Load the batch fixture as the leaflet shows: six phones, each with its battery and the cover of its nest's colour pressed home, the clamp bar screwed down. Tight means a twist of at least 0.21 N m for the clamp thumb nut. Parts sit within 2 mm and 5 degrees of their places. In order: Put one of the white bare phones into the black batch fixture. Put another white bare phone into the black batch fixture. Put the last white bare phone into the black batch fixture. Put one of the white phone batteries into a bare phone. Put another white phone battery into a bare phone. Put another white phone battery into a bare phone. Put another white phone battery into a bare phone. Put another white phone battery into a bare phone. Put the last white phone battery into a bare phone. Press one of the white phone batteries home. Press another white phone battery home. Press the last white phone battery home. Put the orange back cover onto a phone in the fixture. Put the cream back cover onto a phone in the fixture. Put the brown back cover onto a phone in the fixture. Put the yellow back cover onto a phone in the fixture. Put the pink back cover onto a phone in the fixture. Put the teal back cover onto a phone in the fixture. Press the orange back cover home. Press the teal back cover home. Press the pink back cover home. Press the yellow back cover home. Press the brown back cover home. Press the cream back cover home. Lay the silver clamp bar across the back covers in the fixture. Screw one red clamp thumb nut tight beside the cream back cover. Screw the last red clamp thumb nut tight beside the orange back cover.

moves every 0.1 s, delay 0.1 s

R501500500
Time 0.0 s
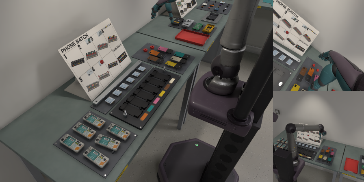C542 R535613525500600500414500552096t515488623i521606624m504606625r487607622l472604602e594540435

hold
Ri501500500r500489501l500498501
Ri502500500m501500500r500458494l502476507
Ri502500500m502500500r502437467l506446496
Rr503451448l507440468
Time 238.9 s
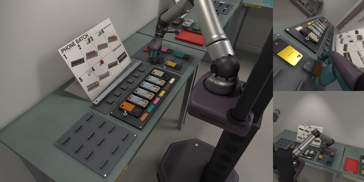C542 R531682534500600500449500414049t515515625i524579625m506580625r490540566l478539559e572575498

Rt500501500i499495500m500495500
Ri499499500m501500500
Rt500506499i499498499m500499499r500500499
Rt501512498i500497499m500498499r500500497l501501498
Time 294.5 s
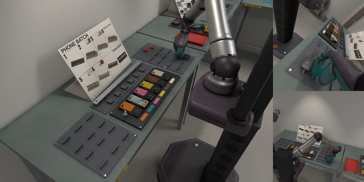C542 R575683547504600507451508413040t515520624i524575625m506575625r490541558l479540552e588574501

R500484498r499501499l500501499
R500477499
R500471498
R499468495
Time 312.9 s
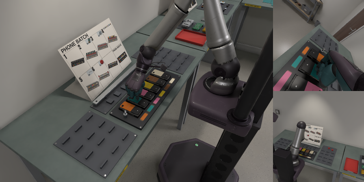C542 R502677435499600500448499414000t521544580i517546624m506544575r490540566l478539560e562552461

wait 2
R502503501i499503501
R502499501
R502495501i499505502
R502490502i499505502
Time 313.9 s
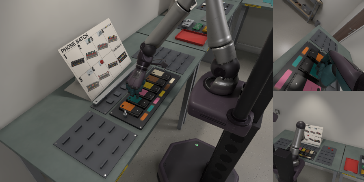C542 R503674437499600500448500414000t521544580i517550625m506544575r490540566l478539560e565550459

R515499526
R516501526i500498500
R515503521
R513506516i500499500
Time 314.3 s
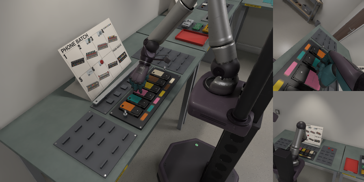C542 R507673444499600500448500414000t521544580i517548624m506544575r490540566l478539560e568550461

R509509509i500501500
R506511505
R503510502
R502508501
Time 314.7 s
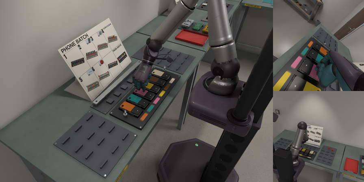C542 R510676449499600500448500414000t521544580i518546624m506544575r490540566l478539560e568550463

R501506501i500502501
R501506501
hold
Ri499503501
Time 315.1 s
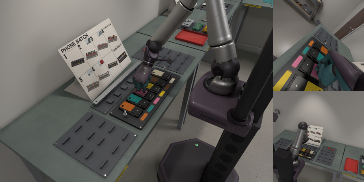C542 R510677449499600500448500414000t521544580i518545624m506544575r490540566l478539560e567551465

Ri499504501
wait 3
R501502501i499504501
R501499501
R501494501i499505502
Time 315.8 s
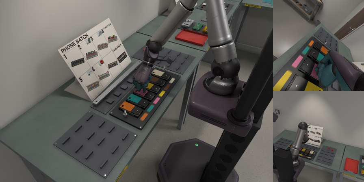C542 R510678449499600500448500414000t520543580i518544623m506544575r490540566l478539560e567552465

R502490502500500500500i499505502
R504487505i499505502
R508487510i500501500
R512491517i500499500
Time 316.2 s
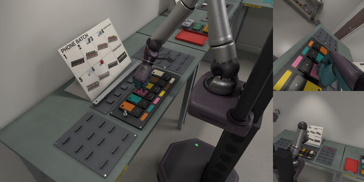C542 R511675449499600500448500414000t521544580i517549625m506544575r490540566l478539560e569550463

R516494523
R518498527e506499502
R518500527
R514503522
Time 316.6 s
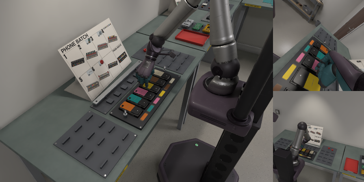C542 R515673456499600500448500414000t521544580i517548625m506544575r490540566l478539560e572549463

R511506516
R506509509
R504511504
R502510501
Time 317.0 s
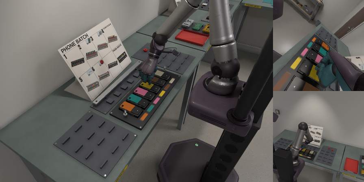C542 R518675462499600500448500414000t521544580i517548625m506544575r490540566l478539560e572550465

R502509499
R501507499
R501506499i500499500
R501507500
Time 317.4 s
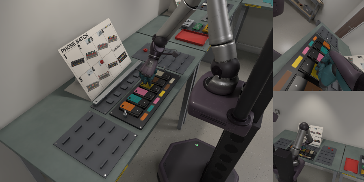C542 R519677462499600500448500414000t521544580i517547624m506544575r490540566l478539560e571551467

Ri500502501
Ri500502501
Ri499503501
Ri499504501
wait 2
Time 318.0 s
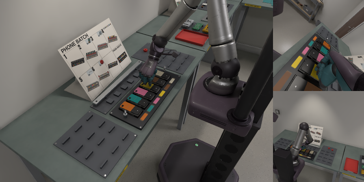C542 R518677462499600500448499414000t521544580i518545624m506544575r490540566l478539560e571551468

hold
R502502501i499503501
R501499501
R501494502i499505502
R502489502i499505502
R504486505
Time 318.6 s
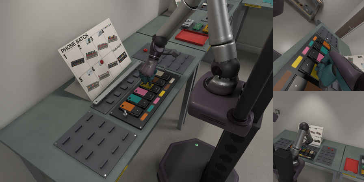C542 R518677462500600500448500414000t521544580i517547624m506544575r490540566l478539560e571551467

R508487510i500499500
R514491517
R518495523i500499500
R519498527
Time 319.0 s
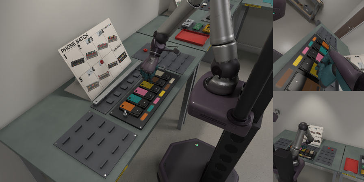C542 R520673465499600500448500414000t521544580i517549625m506544575r490540566l478539560e574549465

R518501527i500499500
R514503523
R511506517
R507508509
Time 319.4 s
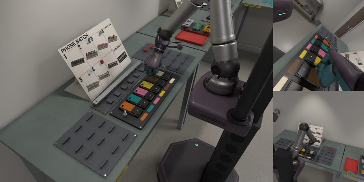C542 R526673474499600500448500414000t521544580i517548624m506544575r490540566l478539560e576550467

R504510504
R502510501
R501509500
R500508500
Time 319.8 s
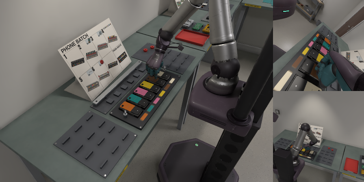C542 R527676476499600500448500414000t521544580i517548624m506544575r490540566l478539560e575551470

R500507500
hold
hold
hold
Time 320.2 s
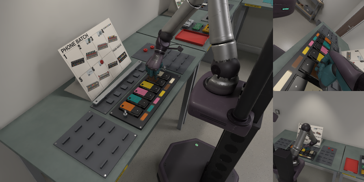C542 R527677476499600500448499414000t521544580i518545624m506544575r490540566l478539560e575552472

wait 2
R502502501i499503501
R502499501i499504501
R502495501
R502491501i499504501
R504488505i500502501
R507487511i500499500
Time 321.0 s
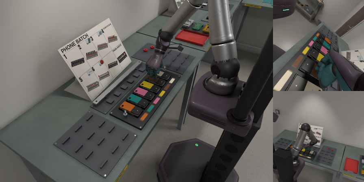C542 R527676476500600500448500414000t521544580i517549625m506544575r490540566l478539560e575552471

R512490519
R516494524
R518498526
R517500526
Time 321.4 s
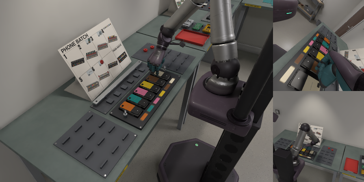C542 R530673481499600500448500414000t521544580i517548625m506544575r490540566l478539560e578550470

R514503522
R511507517
R507510510
R504511505e494506508
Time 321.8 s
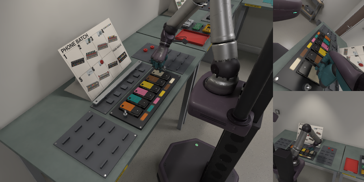C542 R535674489499600500448500414000t521544580i517548625m506544575r490540566l478539560e579552473

R501510501
R500509500
R500507500
R501507500
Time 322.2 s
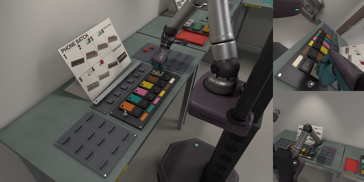C542 R535677490499600500448500414000t521544580i517548625m506544575r490540566l478539560e577554476

R501507500
hold
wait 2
Ri500503501
hold
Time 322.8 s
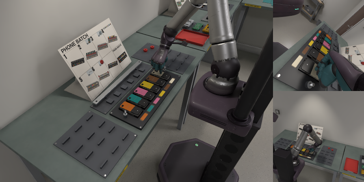C542 R535677490499600500448499414000t521544580i518546624m506544575r490540566l478539560e577554476

hold
R502503501i499504501
R503499500
R503495500i499503501
R502489500i499504502
R501482500i500501500
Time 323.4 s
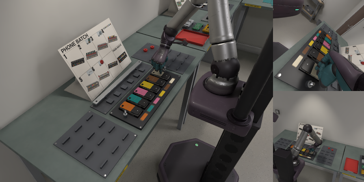C542 R536677490500600500448500414000t521544580i517550625m506544575r490540566l478539560e577554476

R499477499500502500500i500498499
R495480498500505500500i500498500
R490485497500509500500i500502501
R485491496500512500500i500501500
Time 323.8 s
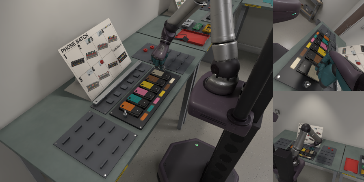C542 R535670490500600500446500416000t521544580i517547624m506544575r490540566l478539560e579551471

R481495495500515500500
R477496493500518500500
R474496493500521500500
R473497493500522501500
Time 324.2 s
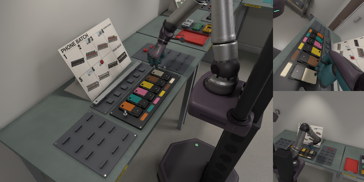C542 R528669489500600500432500427000t521544580i517547624m506544575r490540566l478539560e579549468

R473499493500523501500
R473500493500523501500
R473500493500523500500
R474499493501522500500
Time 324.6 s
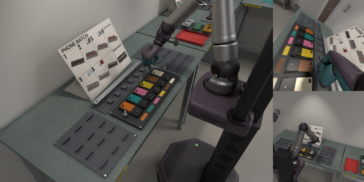C542 R519668486500600500415500447000t521544580i517548624m506544575r490540566l478539560e578548465

R475499494501522500500
R474498494501522501500
R473497493500523501500
R473497493500523501500
